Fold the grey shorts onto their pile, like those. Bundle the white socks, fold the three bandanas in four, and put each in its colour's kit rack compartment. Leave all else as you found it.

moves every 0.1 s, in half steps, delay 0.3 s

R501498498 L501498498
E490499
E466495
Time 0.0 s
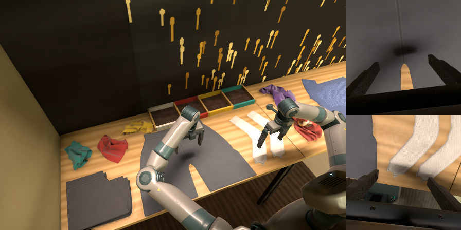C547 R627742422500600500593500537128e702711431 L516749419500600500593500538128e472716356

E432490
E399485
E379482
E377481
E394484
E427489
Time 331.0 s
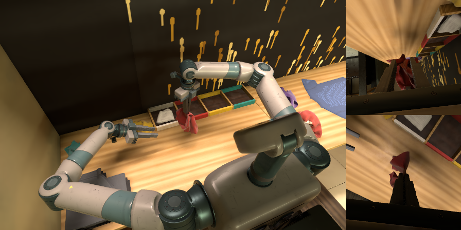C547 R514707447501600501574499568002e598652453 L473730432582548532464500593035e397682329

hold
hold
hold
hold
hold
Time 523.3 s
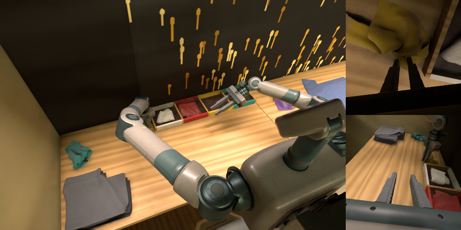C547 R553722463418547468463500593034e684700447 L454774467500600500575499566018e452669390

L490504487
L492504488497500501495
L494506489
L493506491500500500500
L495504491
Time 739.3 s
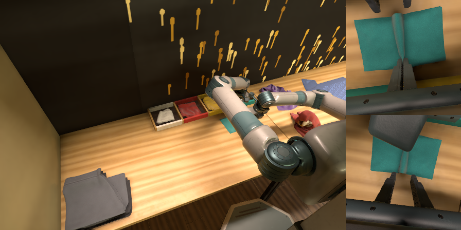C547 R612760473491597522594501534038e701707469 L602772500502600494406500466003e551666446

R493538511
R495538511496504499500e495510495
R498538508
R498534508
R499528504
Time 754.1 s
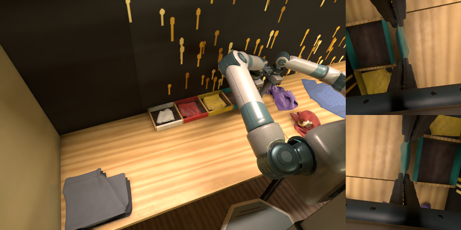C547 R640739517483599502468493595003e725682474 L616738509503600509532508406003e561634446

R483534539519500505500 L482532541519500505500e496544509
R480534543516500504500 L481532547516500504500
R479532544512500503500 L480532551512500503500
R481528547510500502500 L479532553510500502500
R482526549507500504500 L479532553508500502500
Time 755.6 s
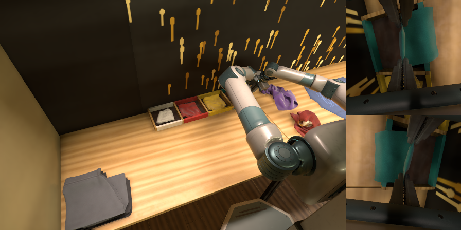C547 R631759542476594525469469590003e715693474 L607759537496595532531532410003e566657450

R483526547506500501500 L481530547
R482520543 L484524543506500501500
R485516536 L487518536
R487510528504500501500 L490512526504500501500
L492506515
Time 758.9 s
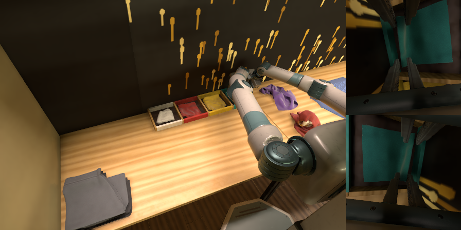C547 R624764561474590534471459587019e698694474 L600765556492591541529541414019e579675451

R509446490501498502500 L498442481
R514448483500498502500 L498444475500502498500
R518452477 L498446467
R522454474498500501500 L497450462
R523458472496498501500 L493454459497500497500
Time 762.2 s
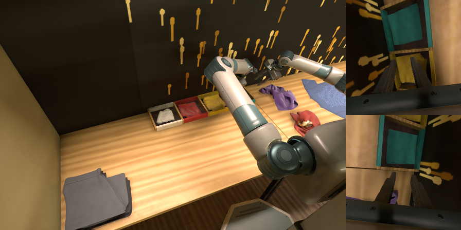C547 R642735545472590532471460587044e730682473 L593735529496591541530540413044e546638442

R550460417494502492506 L454464391492498498506e433456445
R549464415494502492500 L455466387492498498500e430460440
R547466414493502494506 L453468384490498500506e432464439
R547468414494502492500 L454470382490500500500e435466437
R547470412494502492505 L456472383490500500505e431480436
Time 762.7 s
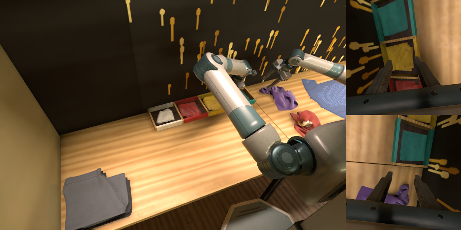C547 R651727530476592530470464588057e741678470 L585727511497592538530537412057e533628433

R545472414494500492500 L456474383490500500500e431486435
R543476414494500492505 L454474382490498500505
R543478414494500492500 L454476382
R541480413494502492500 L455476385492498500500e433500427
R542482417494502492500 L456480389491500502500e432516431
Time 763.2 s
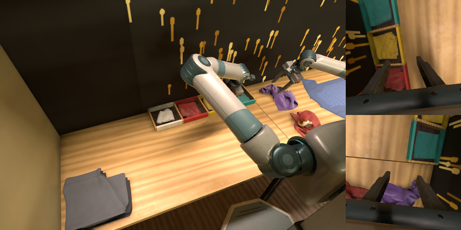C547 R661722514480594527470468590073e751674466 L577722488498594533531532410073e519621420

R539484423494502492507 L460484398491500502507
R532488436 L467490414492500500500
R522490450 L476494435
R514494466497500497500 L487496458
L495496478
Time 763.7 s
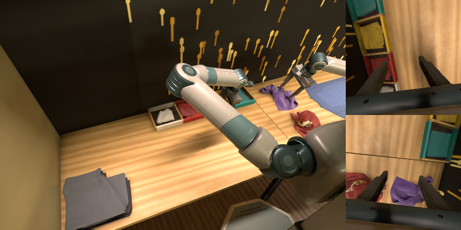C547 R669718498485596524469472591080e759671462 L568718467497596529531528409080e505621405

L498498491498500501500
hold
hold
hold
hold
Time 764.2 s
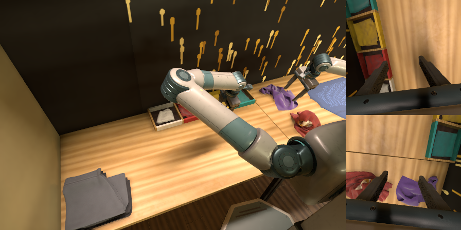C547 R671717493487597522469474592080e761670461 L566717461497596526531526409080e501622399

hold
hold
L500498498
hold
hold
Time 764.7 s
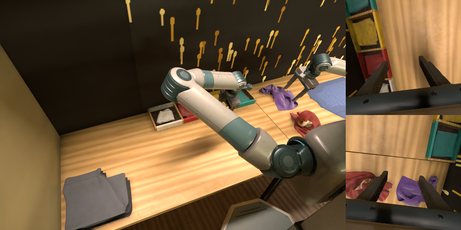C547 R671717493487597522469475592080e761670461 L566717461497597526531526408080e501622399

hold
hold
hold
hold
hold
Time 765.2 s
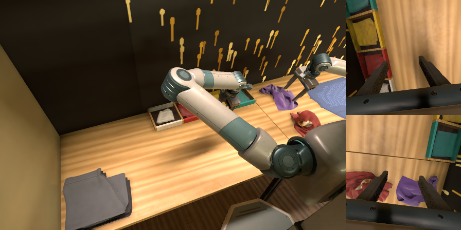C547 R671718493487597522469475592080e761670461 L566717461497597526531526408080e501622399

done
